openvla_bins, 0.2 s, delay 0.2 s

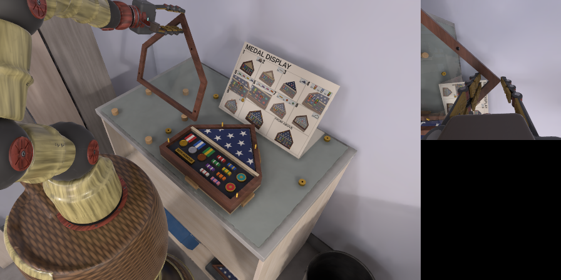R -115 -417 1040, 64 -24 73, 26 -82 -50, 51. Base. Camera 909, 0 -67 -74

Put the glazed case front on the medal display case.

124 154 106 126 126 130 58 128 128 128
